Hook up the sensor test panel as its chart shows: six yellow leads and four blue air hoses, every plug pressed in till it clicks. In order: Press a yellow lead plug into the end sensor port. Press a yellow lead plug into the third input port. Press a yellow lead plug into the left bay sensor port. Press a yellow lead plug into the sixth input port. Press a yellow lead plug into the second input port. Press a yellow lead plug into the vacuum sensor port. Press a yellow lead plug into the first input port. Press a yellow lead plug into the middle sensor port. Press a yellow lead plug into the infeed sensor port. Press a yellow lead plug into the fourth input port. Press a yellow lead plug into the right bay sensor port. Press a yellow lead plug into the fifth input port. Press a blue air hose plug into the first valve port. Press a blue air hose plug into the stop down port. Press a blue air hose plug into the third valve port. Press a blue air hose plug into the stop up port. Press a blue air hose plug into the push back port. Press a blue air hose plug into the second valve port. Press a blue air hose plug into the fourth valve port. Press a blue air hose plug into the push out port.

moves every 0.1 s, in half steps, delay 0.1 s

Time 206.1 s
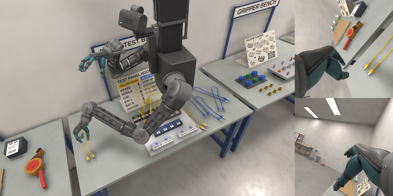C543 R419627438470565430447428456096t515488623i521606624m504606625r487607622e422688531 L379731408517592464591499540014t514474625i515432625m506457574r490460566e474710400

hold
hold
L498520499497500500500
L498542499491498498500
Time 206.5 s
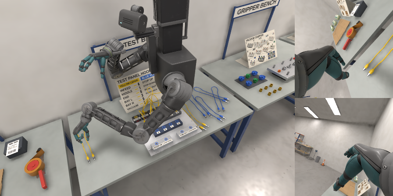C543 R419627438470565430447428456096t515488623i521606624m504606625r487607622e422688531 L379731407516592464592500540014t514474625i515432625m506457574r490460566e474711399

R500500500 L500562500487494494500
L497574500482492493500
L497586500479492490500
L500592500478492489500
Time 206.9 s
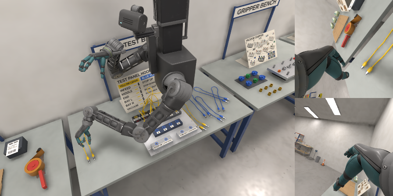C543 R418627438470565430447428456096t515488623i521606624m504606625r487607622e422688531 L379746407522586455590500544014t514474625i515432625m506457574r490460566e473711405

L499588502481492491500
L500580503484492494500e475482534
L502566501490496496500e477480520
L503548497494498498500e484484510
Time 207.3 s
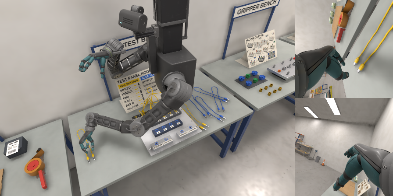C543 R419627438470565430447428456096t515488623i521606624m504606625r487607622e422688531 L379762407531578446587500549014t514474625i515432625m506457574r490460566e470709411

L501530498e490490505
L500516500e494494500
hold
hold
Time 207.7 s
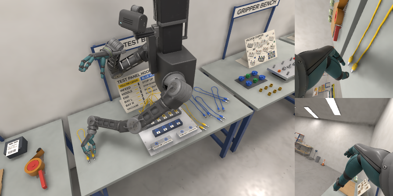C543 R419627438470565430447428456096t515488623i521606624m504606625r487607622e422688531 L379769406532576444587501550014t514474625i515432625m506457574r490460566e467706413

hold
L502522501
L503542505e490488518
L503544508e484484521
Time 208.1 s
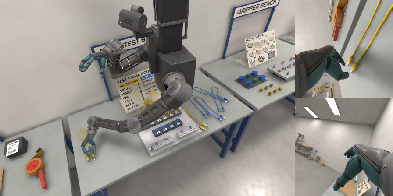C543 R418627438470565430447428456096t515488623i521606624m504606625r487607622e422688531 L380773406532577444586500550014t514474625i515432625m506457574r490460566e466705415

L500530506e486486519
L500518503e492492512
L500506500e497498503
Le498500499
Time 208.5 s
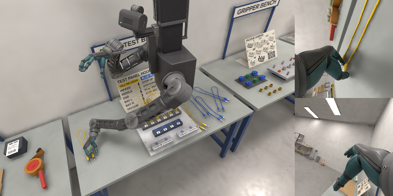C543 R418627438470565430447428456096t515488623i521606624m504606625r487607622e422688531 L380778408532576444586501550014t514474625i515432625m506457574r490460566e464703417

Lt501500500
hold
Lt501494500i500504500
hold
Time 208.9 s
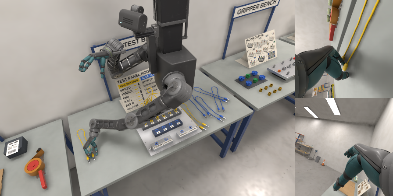C543 R419627438470565430447428456096t515488623i521606624m504606625r487607622e422688531 L380778407532577444587501550014t515474625i515432625m506457574r490460566e464703417

Lt500494500i500504500
Lt500494500i500505500
Lt500495500
Lt500494500i500505500
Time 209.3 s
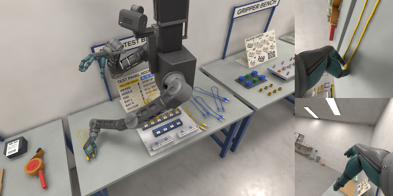C543 R418627438470565430447428456096t515488623i521606624m504606625r487607622e422688531 L380778407532577444587500550003t515466625i515438626m506457574r490460566e464703417

Lt501496499
L500502500t501490496i501509497m500500498r500500498
Lt502484494i503516494m500500497r500500497e493496499
L500502500t502485494i503514494m500500497
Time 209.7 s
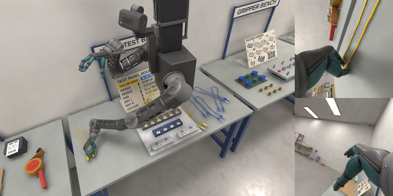C543 R418627438470565430447428456096t515488623i521606624m504606625r487607622e422688531 L380778407532577444587501550001t515464624i515439626m506457573r490459565e464703417

Li503515494m500500497r500500497
Lt502485495i502514495m500500497r500500497
Lt502484494i502516494m500500497
L502498501t502481493i503519493m500500497r500499497
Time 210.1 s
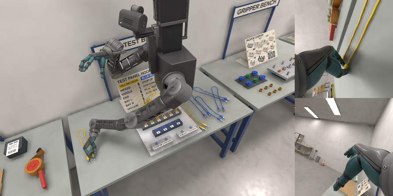C543 R418627438470565430447428456096t515488623i521606624m504606625r487607622e422688531 L379778407532577444587501550001t515464624i516440625m507457569r490459561e463702417

L502478501t503479492i504521492m500500497
L502456504t502482493i503518493m500500497r500499497e501494453
L504436517506506502500t502488496i501511496m500500497
L508426531513512506500t502489496r500499498
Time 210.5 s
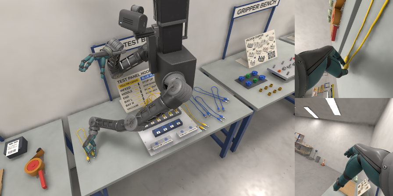C543 R419627438470565430447428456096t515488623i521606624m504606625r487607622e422688531 L380772408531577444587501549000t515464624i516440625m507457565r490458557e464702412

L512422545519518509500t502486495i502513495m500499498
L512422553522522508500t502484494i502516494r500499499
L508446536516516506500t503481493i503518493m500499499
L504478514t503479492i503520492
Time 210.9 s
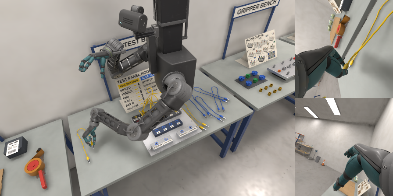C543 R419627438470565430447428456096t515488623i521606624m504606625r487607622e422688531 L382756419518586453593501536001t515464624i516440625m507455563r490457556e469704395

Lt503480492i503519492
Lt502487496i502513496
Lt501491497i501509497
L500496503502502501500t502489497i502511497
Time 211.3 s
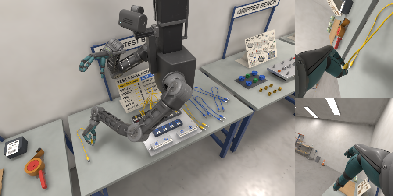C543 R418627438470565430447428456096t515488623i521606624m504606625r487607622e422688531 L382755419518587453593500536001t515464624i516440625m507455563r490457556e469704395

L504474522512510505500t502486495i502514495
L507450543522520506500e510496467
L511438552527524508500t502485495i502515495e512494465
L511438552529524507500t502482493i503518493e514498469
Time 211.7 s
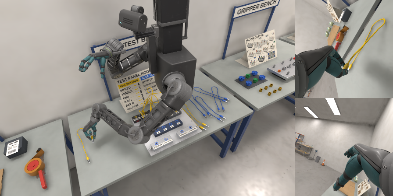C543 R419627438470565430447428456096t515488623i521606624m504606625r487607622e422688531 L383748426510592461596500527001t515464624i516440625m507455563r490457556e470704391

L515444553530522505500t503479492i504521492e515502476
L519448554531522504500t502480493i503520493e514504481
L530456550530522502500t502486495i502515494e521508479
L541466547530522502500t502482494i502518493e528512477
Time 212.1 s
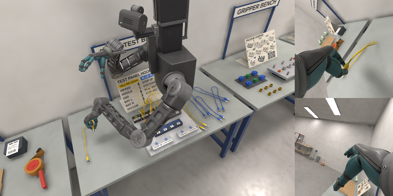C543 R418627438470565430447428456096t515488623i521606624m504606625r487607622e422688531 L386736438502598482600500510001t515464624i515440625m507455563r490457556e474704386

L551476545531520501500t503479492i504521491
L557486542533518499500t502485495i502515495
L561494540534518498500t503482493i503518493
L563498537534518498500t503479491i503521491
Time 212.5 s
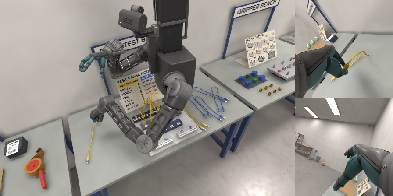C543 R418627438470565430447428456096t515488623i521606624m504606625r487607622e422688531 L399732450500600508600500493001t515464624i516440625m507455563r490457556e484709380

L566502537534518495500t503482493i503518493
L568504538534516495500t502484495i502516494
L569502539535516493500t502482494i503518493
L571502541535514493500t502484494i502516494e554514481
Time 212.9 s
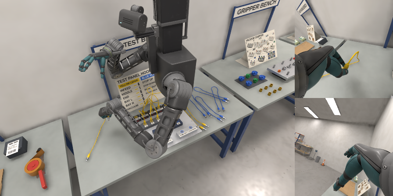C543 R418627438470565430447428456096t515488623i521606624m504606625r487607622e422688531 L412732458505596529598501483001t515464624i516440625m507455563r490457556e493712376

L575504542533514492500t502485495i503515495
L578506544535512491500
L581506547536512489500
L583506548535510488500
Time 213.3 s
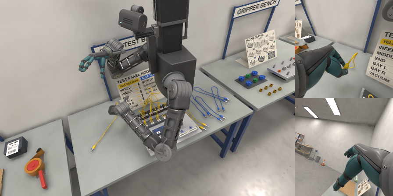C543 R419627438470565430447428456096t515488623i521606624m504606625r487607622e422688531 L431732469515583554596500472001t516464624i517440625m507455563r490457556e509716373

L584514550533508489500
L581530550532508491500
L571558541529506491500
L552582529525504490500
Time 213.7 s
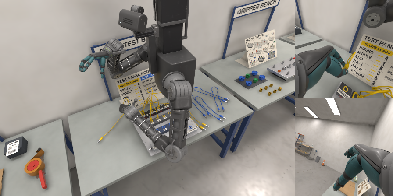C543 R419627438470565430447428456096t515488623i521606624m504606625r487607622e422688531 L448738480524567571594501467001t516464624i517440625m507455563r490457556e523719373

L529590515514502493500
L513586506
L506572500t502482493i502518492
L503556497t501486495i501515494
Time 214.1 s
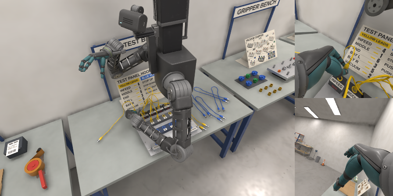C543 R418627438470565430447428456096t515488623i521606624m504606625r487607622e422688531 L453756482527561574594500466001t516464624i516440625m507455563r490457556e527720374

L500532497
L497514500
hold
hold
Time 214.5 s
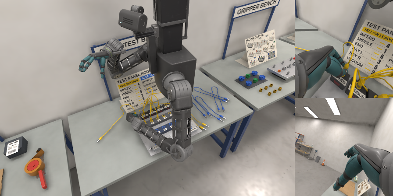C543 R418627438470565430447428456096t515488623i521606624m504606625r487607622e422688531 L453761482527561574594500466001t515464624i516440625m507455563r490457556e527720375

hold
L499504502510500501500
L499508504517500502500
L499510502511500502500
L499510502
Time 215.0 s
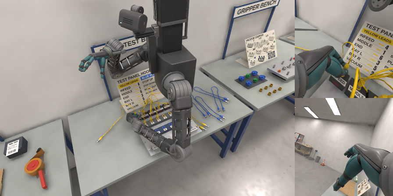C543 R418627438470565430447428456096t515488623i521606624m504606625r487607622e422688531 L453761483527557578594503466001t515464624i516440625m507455563r490457556e526720374

L500512500
L500514500
hold
Lt500482493i503518493
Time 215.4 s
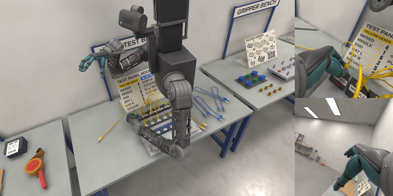C543 R419627438470565430447428456096t515488623i521606624m504606625r487607622e422688531 L452764483526555579594504466001t516464624i516440625m507455563r490457556e525720374

Lt500478492i504521492
Lt501475490i505524490
Lt501472488i505527488
Lt502470485i506530485
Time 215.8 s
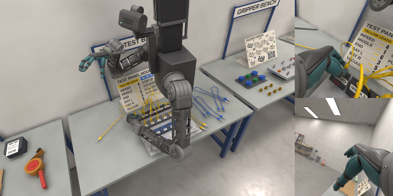C543 R419627438470565430447428456096t515488623i521606624m504606625r487607622e422688531 L452764483526556579594504466001t517464624i516440625m507455563r490457556e525720374

Lt502468485i507531484
L502502501503500500500t502467483i507532482
L501502498506500502500t502467483i507533482
L503504497508500507500
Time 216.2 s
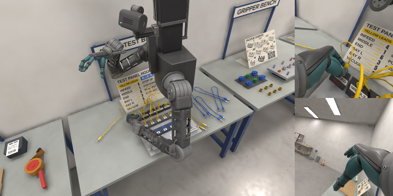C543 R418627438470565430447428456096t515488623i521606624m504606625r487607622e422688531 L452764483526555579594504466000t516463624i516441625m507455563r490457556e525720374

L505504497508500509500
L505506497508500509500
L505510497503500508500
L505514497503500508500
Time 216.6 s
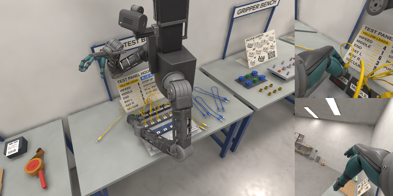C543 R418627438470565430447428456096t515488623i521606624m504606625r487607622e422688531 L453764482523552582594511466000t517463624i516440625m507455563r490457556e527720374

L507520495502500510500
L507524495501500508500e518508513
L508528494500500506500t499468484e514508512
L508528494
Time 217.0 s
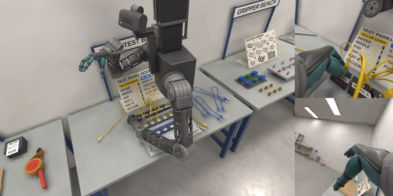C543 R418627438470565430447428456096t515488623i521606624m504606625r487607622e422688531 L453766482519551584593519467000t519462624i516440625m507455563r490457556e531721377

L510524495
L505518497495500496500t500468483
L502508501494500489500
L499502504493500486500
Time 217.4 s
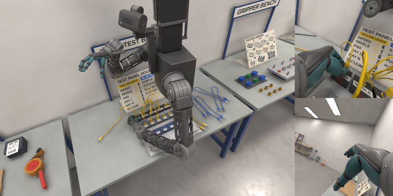C543 R418627438470565430447428456096t515488623i521606624m504606625r487607622e422688531 L453767481519551584593519467000t522461623i516439625m507455563r490457556e530721376

L500502503495500490500
hold
hold
hold
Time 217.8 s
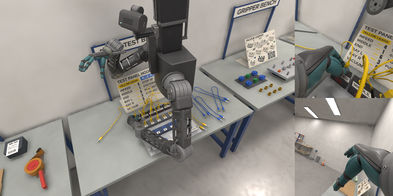C543 R418627438470565430447428456096t515488623i521606624m504606625r487607622e422688531 L453767482522552583594513467000t521461624i516440625m507455563r490457556e527720374

hold
L500500500500500500500
hold
hold
hold
L500500500
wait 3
Lt500471485i506530485
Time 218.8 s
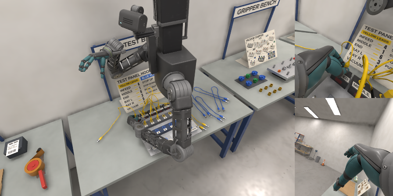C543 R419627438470565430447428456096t515488623i521606624m504606625r487607622e422688531 L453767482522552583594513467000t521462624i515439625m507455563r490457556e527720374

Lt499486495i502515495
L502502501t500501500i500499500
Lt500502500i500498500
Lt500504500i500496500
Lt498510500i500493500m500500502r500501503
Lt496510500i500493500m500501507r500502506
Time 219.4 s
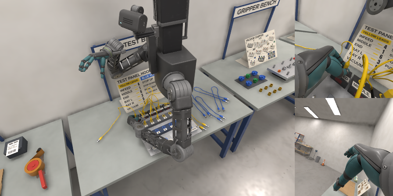C543 R418627438470565430447428456096t515488623i521606624m504606625r487607622e422688531 L453767482522552583594513467005t521465624i515435625m507455563r490457556e527720374

Lt496507500i500498500m500500507r500503507
Lt497502500i500502500m499500506r500501506
L498494487t498500500m499500505r500500504
L494484471m500501504
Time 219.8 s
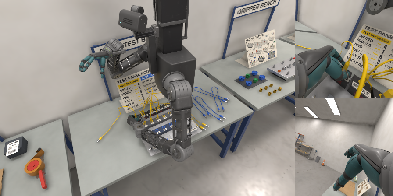C543 R418627438470565430447428456096t515488623i521606624m504606625r487607622e422688531 L453767482522552583594513467015t517474624i515432625m506456571r490460564e527720374

L493470454497500500500m500500502
L493456441493500499500m500500501r500500501
L498442435486500498500
L508434433477498499500m500500501
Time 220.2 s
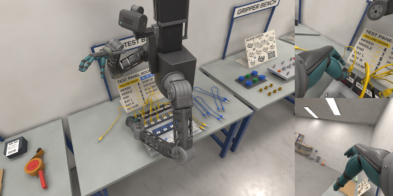C543 R419627438470565430447428456096t515488623i521606624m504606625r487607622e422688531 L452759471522555581594511467014t516473624i515433625m506457574r490459566e528715367

L517430435472498499500
L523428440470498498500
L522434447473500498500
L522444453477500499500
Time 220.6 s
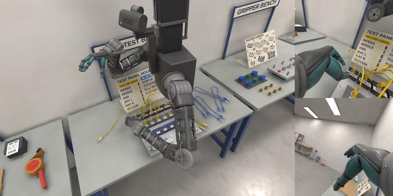C543 R419627438470565430447428456096t515488623i521606624m504606625r487607622e422688531 L455745457521570568594504467014t516473624i515433625m506457574r490459566e530700353

L515464471487500499500
L508486488
hold
L499500502
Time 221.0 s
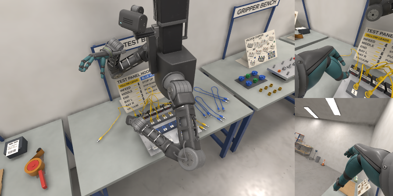C543 R419627438470565430447428456096t515488623i521606624m504606625r487607622e422688531 L458739451522576562594501466014t516473624i515433625m506457574r490459566e532692348

hold
R500494500 L500494500
R500480500e498480499 L500480500e502484501
R500464500e500464500 L500464500e502468501
R500452500e498452499 L500452500e500456500
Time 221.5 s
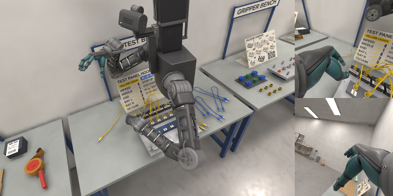C543 R419625438470565430447428456096t515488623i521606624m504606625r487607622e422686531 L458737451522575562594500466014t516473624i515433625m506457574r490459566e532690347

R500452500e498452496 L500450500e498456499
R500458500e500458497 L500456500e498458499
R500462500e500462500 L500462500e499462502
R500462500e502462501 L500464500e499462502
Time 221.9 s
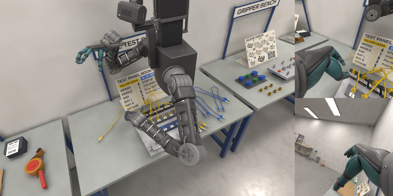C543 R419614438470565430447428456096t515488623i521606624m504606625r487607622e421674530 L458726451522575562594500466014t516473624i515433625m506457574r490459566e532679347

R500462500e502462501 L500464500e499462502
R500472500e505470507 L500472500e500464503
R500488500e505486507 L500486500e500480503
Le499494502
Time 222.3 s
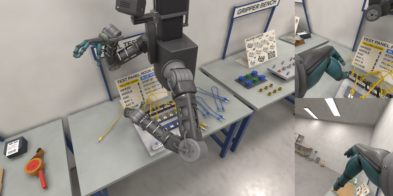C543 R419607438470565430447428456096t515488623i521606624m504606625r487607622e422668531 L458719451522575562594500466014t516473624i515433625m506457574r490459566e533672348

R500500500
hold
hold
L477508499490502502500
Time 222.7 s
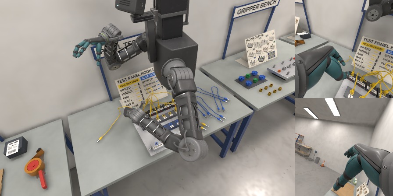C543 R419607438470565430447428456096t515488623i521606624m504606625r487607622e422668531 L458719451522575562594501466014t516473624i515433625m506457574r490459566e532672348

L454518497482502505500
L436522497475504510500
L433526495468504512500
L433526495464504514500
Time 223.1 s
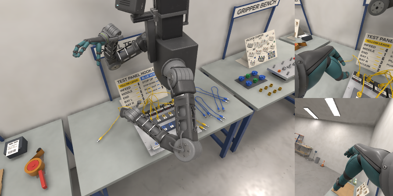C543 R419607438470565430447428456096t515488623i521606624m504606625r487607622e422668531 L450722450520583553593500464014t516473624i515433625m506457574r490459566e526678351

L436526497463504515500
L442526500466504515500
L445524500466504515500
L447524496464506517500
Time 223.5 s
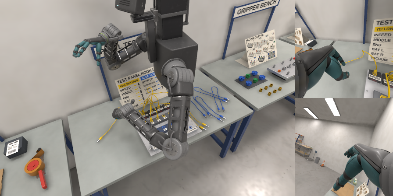C543 R419607438470565430447428456096t515488623i521606624m504606625r487607622e422668531 L436729449512595529592500461014t516473624i515433625m506457574r490459566e514686359

L447522496464506517500
L450522496466504515500
L452522498467504516500
L450524496467504516500
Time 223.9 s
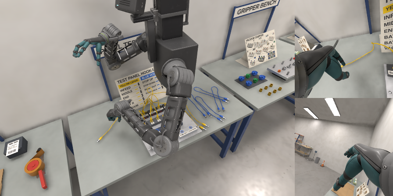C543 R419607438470565430447428456096t515488623i521606624m504606625r487607622e422668531 L424734447501600503591500458014t516473624i515433625m506457574r490459566e504690366

L450524496464504517500
L450526499466506518500
L452528500466506518500
L455532500467504519500
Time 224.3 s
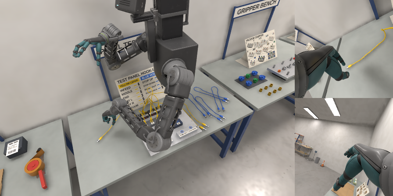C543 R418607438470565430447428456096t515488623i521606624m504606625r487607622e422668531 L412739445489597478589500454014t516473624i515433625m506457574r490459566e496692373

L456536502467504519500
L456542502469506518500e470504537
L456548502469506518500
L456552499467506519500
